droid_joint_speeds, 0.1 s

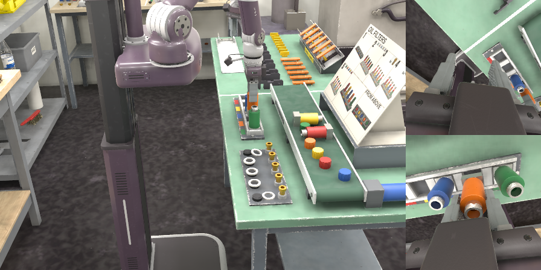R joints -43 45 26 95 0 14 44, 335 64 982, 0 -1 -100, -1 -100 1, 40. L joints 40 24 20 113 0 24 0, 323 410 1111, 0 0 -100, 64 -77 0, 56. Torso joints 908. Base. Camera 118 -1517 1683, 2 88 -47, 100 -4 -4

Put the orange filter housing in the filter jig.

[-0.01, 0.12, 0.04, -0.07, 0.00, -0.08, 0.00, 0.69, 0.00, 0.00, 0.00, 0.00, 0.00, 0.00, 0.00, 0.40, 0.000, 0.000, 0.000, 0.00]
